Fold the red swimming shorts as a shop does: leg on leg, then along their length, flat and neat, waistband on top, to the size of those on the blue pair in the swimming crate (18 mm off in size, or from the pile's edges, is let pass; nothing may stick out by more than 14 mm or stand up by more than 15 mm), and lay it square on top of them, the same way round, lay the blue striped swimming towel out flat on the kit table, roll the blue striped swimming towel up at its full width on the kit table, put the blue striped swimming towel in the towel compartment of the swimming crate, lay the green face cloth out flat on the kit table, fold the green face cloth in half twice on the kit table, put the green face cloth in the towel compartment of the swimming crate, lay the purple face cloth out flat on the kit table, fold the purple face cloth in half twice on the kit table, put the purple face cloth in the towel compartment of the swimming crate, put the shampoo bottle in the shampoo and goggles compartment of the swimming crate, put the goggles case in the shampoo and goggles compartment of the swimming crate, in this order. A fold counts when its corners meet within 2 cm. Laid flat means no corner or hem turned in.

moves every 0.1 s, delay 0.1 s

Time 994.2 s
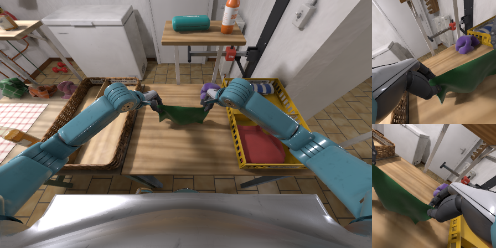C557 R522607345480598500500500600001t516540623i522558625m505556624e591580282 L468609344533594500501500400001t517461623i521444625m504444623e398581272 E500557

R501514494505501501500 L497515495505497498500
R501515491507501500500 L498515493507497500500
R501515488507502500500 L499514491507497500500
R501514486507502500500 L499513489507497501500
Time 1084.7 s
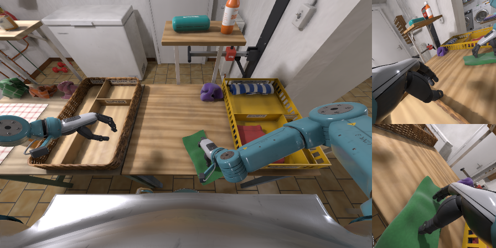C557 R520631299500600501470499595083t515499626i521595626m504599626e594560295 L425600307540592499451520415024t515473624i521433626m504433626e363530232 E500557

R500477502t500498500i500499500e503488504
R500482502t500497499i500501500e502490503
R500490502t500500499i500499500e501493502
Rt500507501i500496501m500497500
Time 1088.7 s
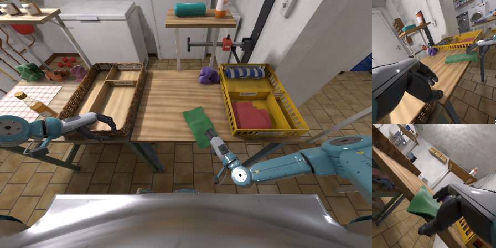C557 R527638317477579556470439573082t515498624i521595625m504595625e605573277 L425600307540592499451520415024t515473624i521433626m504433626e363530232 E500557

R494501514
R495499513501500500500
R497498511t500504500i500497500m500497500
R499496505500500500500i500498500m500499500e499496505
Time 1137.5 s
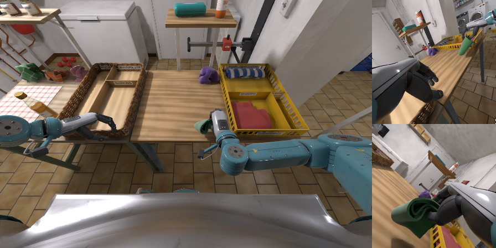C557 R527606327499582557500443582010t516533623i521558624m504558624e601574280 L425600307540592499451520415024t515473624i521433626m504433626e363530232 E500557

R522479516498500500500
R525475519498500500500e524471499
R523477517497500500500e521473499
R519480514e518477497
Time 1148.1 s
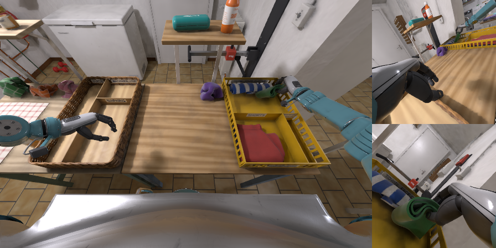C557 R626615390500580559500441580010t516533623i521558625m504558624e612562279 L425600307540592499451520415024t515473624i521433626m504433626e363530231 E500557

R500506490502500500500
R500505487503500500500
R500505485
R500507485502500500500
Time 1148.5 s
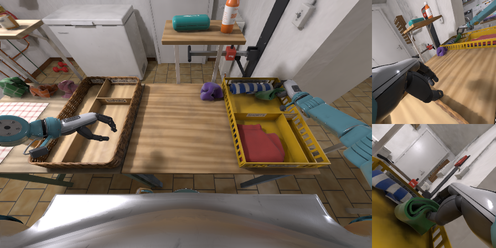C557 R626617386500578562500438578010t516533623i521557625m504558624e613566274 L425600307540592499451520415024t515473624i521433626m504433626e363530231 E500557

R500508486
R500510488501500500500
R500508491501500500500
R499505495
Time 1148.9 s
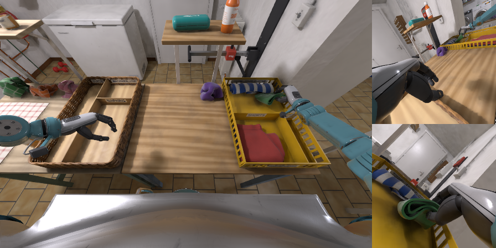C557 R626621380500577564500436577010t516533623i521557625m504558624e615569268 L425600307540592499451520415024t515473624i521433626m504433626e363530231 E500557

hold
hold
hold
R500503497499500500500
R500505495498500500500
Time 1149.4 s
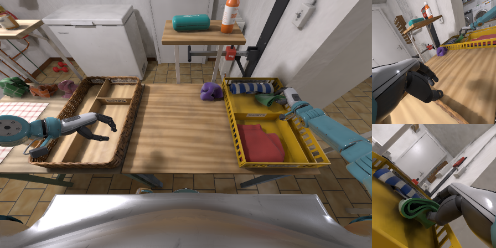C557 R626622379500577564500436577010t516533623i521557625m504558624e615571267 L425600307540592499451520415024t515473624i521433626m504433626e363530231 E500557

R500504495497500500500t500508499i500496499m500499500
R500503497496500500500t500501500i500503500m500503501
R500503499496500500500t500496501i500507501m500506501
R500501502496500500500t499497500i500505500m500504500
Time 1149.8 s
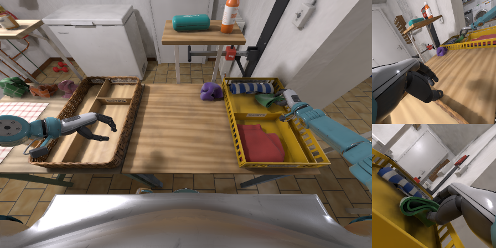C557 R626624377500579561500439579011t516533624i521559625m504560625e616570266 L425600307540592499451520415024t515473624i521433626m504433626e363530232 E500557

R500500503496500500500t499492500i500509500m500509500
R501500503496500500500t500497500i500503500m500503500
R500501503496500500500t500493500i500506500m500506500
R500501502495500500500t500498500i500502500m500502500
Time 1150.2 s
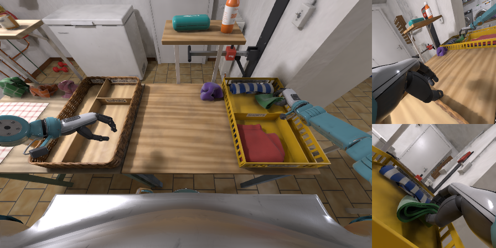C557 R626624378500583556500444583027t515526624i521568625m504568625e617567268 L425600307540592499451520415024t515473624i521433626m504433626e363530231 E500557

R499502502494499500500t500495500i500505500m500506500
R500504501492500500500t500498500i500502500m500502500
R499507500491500500500t500496500i500504500m500504500
R500508500491500500500t500498500i500502500m500502500
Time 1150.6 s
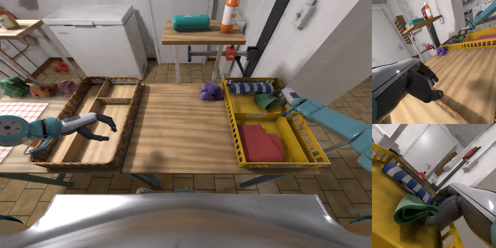C557 R626626378500587549499451587035t515522624i521572625m504572625e617562272 L425600307540592499451520415024t515473624i521433626m504433626e363530231 E500557

R499509500491500500500t500498500i500502500m500502500
R500508500491500500500i500501500m500501500
R499508500491500500500i500501500
R501504501491500500500
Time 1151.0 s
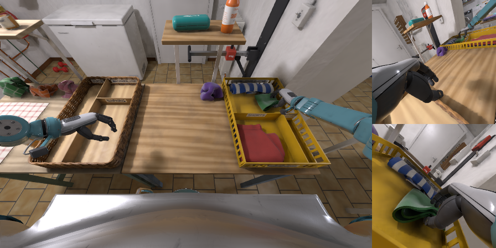C557 R626630378500593537499463593040t515519624i521574626m504574625e615556279 L425600307540592499451520415024t515473624i521433626m504433626e363530231 E500557

hold
hold
hold
R501500499
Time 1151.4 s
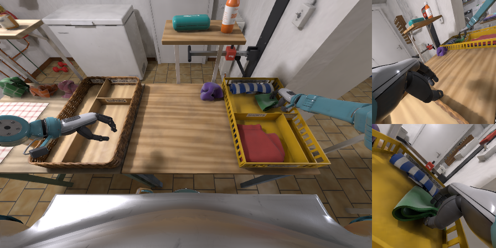C557 R626631378500595530499470595041t515519624i521575626m504575625e613552284 L425600307540592499451520415024t515473624i521433626m504433626e363530231 E500557

hold
R500500500
hold
hold
R500503500498501500500t500498500i500502500m500502500
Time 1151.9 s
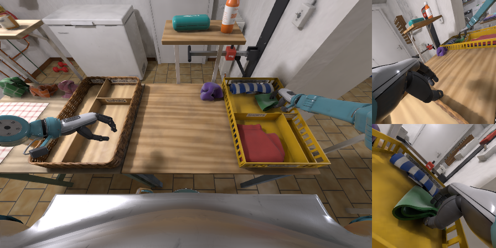C557 R626631378500596530499470596041t515519624i521575626m504575625e613552284 L425600307540592499451520415024t515473624i521433626m504433626e363530231 E500557

R500505499497501500500t500497500m500503500
R500505499496501500500t501497500i500503500m500503500
R501504499496502500500
R500503499496502500500t500497500i500503500m500503500
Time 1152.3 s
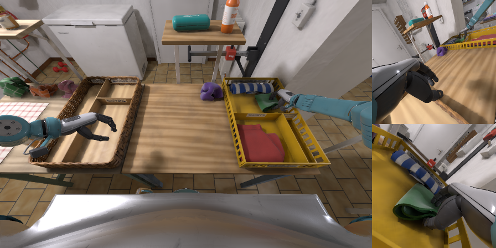C557 R626633377500597525501475597046t515516624i521577626m504578625e611551286 L425600307540592499451520415024t515473624i521433626m504433626e363530231 E500557

R500502498497501500500m500502500
R500501497497500500500t500494500i500505500m500505500
R500500496497500500500t500498500i500502500m500503500
R500500495496500500500t500493500i500506500m500508500
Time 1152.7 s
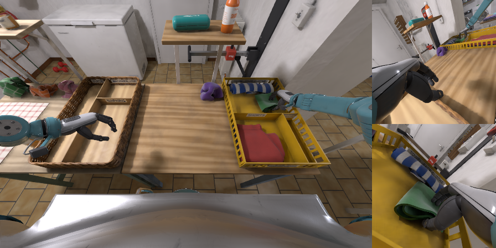C557 R626633376500598521502479598054t515512624i521581626m504582625e610549288 L425600307540592499451520415024t515473624i521433626m504433626e363530232 E500557

R500500495496500500500t500498500i500502500m501504500
R500500496497500500500t500493500i500507500m501509500
R500499496497500500500t500493500i500507500m500510500
R500495497m500509499
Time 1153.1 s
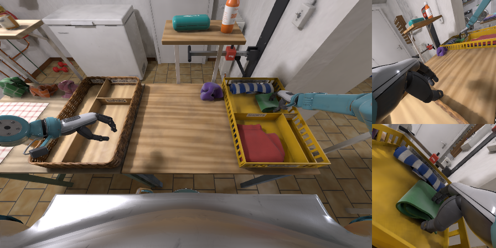C557 R626633374500599516502484599067t515507624i521587626m505590625e609547289 L425600307540592499451520415024t515473624i521433626m504433626e363530231 E500557

R500489499500499500500t500497500i500502500
R500484499502500500500m500499500
R501481498502500500500t500501500i500499500m500497501
R503478496504498500500t500503500i499500500m500499501
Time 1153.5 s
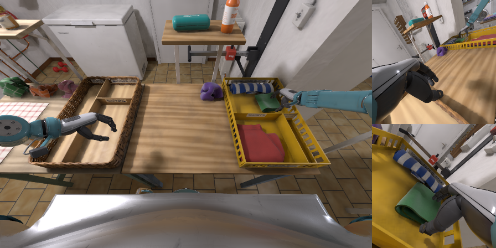C557 R626628373500599517502483599076t515502624i521591626m504595625e612542288 L425600307540592499451520415024t515473624i521433626m504433626e363530231 E500557

R506477494506497500500t501507500i500497500m500498500
R511476492507496500500t500501500i500498500m500495500
R515475490507496501500t500503500i500498500m500498500
R517475490507496501500t500499500m500498500
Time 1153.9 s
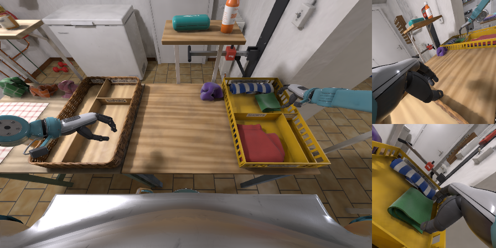C557 R630618371500597525498475597069t515506624i521589626m504591625e619537280 L425600307540592499451520415024t515473624i521433626m504433626e363530232 E500557

R516478490507496500500t500501500i500501500e515500475
R512484492507496500500t500505500i500498500m500498500
R510490494507497501500t500499500i500499500
R506495497t500502500
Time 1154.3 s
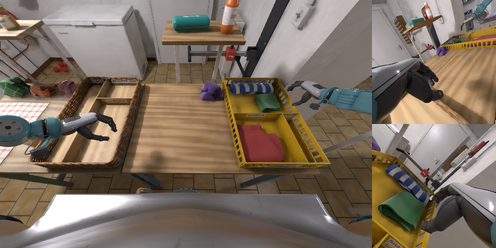C557 R635610368497594535492465593065t515509624i521588626m504590625e626537270 L425600307540592499451520415024t515473624i521433626m504433626e363530232 E500557

Rt500497500i500499500m500497500
hold
Rt500498500
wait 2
R499500500
R497500500 B500498500
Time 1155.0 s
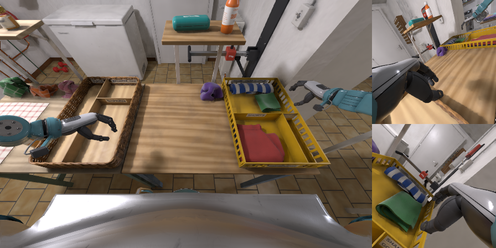C557 R637609367496593537492463593065t515507624i521587626m504587625e627538268 L425600307540592499451520415024t515473624i521433626m504433626e363530232 E500557

R496500500 B500496500
R494500500 B500494500
R492500500 B500492500
R490500500 B500491500
